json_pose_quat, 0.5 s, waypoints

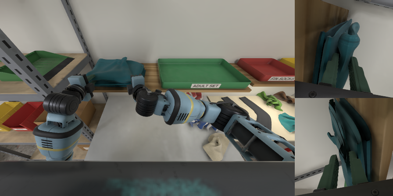R 522 74 1142, 92 34 -18, -19 0 -98, 20. L 526 280 1143, 98 -4 -19, 19 0 98, 19. Base. Head 0 46. Camera 105 0 1436, 70 0 -72, 0 -100 0
{"right": {"position": [0.522, 0.074, 1.142], "rotation": [0.537, -0.615, 0.458, -0.351], "gripper": 0.020}, "left": {"position": [0.526, 0.280, 1.143], "rotation": [0.460, 0.554, 0.536, 0.440], "gripper": 0.019}, "base": [0.000, 0.000, 0.000], "head": [0.002, 0.799]}

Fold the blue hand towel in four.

{"right": {"position": [0.519, 0.073, 1.147], "gripper": 0.023}, "left": {"position": [0.522, 0.280, 1.146], "rotation": [0.457, 0.556, 0.538, 0.438], "gripper": 0.022}, "head": [0.002, 0.800]}
